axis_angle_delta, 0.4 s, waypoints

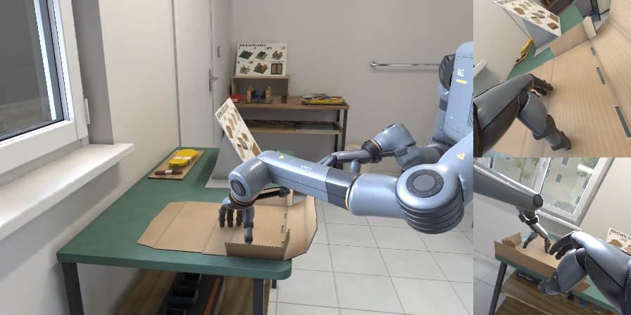R 414 -28 121, 38 31 -87, 92 -1 40, 60, tips 17 8 123, 27 85 124, 6 85 124, -16 85 121. L 644 56 16, 2 -3 -100, -43 90 -3, 96, tips 17 13 121, 29 -106 123, 6 -107 124, -18 -107 121. Base. Camera 514 920 489, 15 -94 -29, -99 -16 -1

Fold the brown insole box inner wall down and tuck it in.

right position: -0.5 0.0 -0.4; rotation: -0.14 -0.99 0.03 2.6; gripper: 6.1; thumb: 0.0 0.0 0.0; index: 0.0 0.0 0.0; middle: 0.0 0.0 0.0; ring: 0.0 0.0 -0.1
left position: -0.1 0.0 -1.1; rotation: -0.46 0.88 0.09 0.6; gripper: 8.8; thumb: 0.1 -0.6 0.1; index: 0.0 0.0 0.0; middle: 0.0 0.5 0.1
base: 0.0 0.0 0.0
